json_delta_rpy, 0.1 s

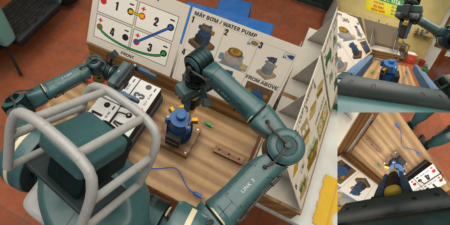R 437 -63 315, 0 -1 -100, -86 51 0, 29. L 465 129 243, 0 -100 -1, -100 0 1, 110. Base. Camera -98 -231 1163, 48 22 -85, 47 -88 3

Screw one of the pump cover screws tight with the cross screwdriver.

{"right": {"position": {"x": 0.5, "y": -0.2, "z": -0.2}, "rotation": {"roll": 0.0, "pitch": 0.0, "yaw": 9.7}, "grip": 0.00}}
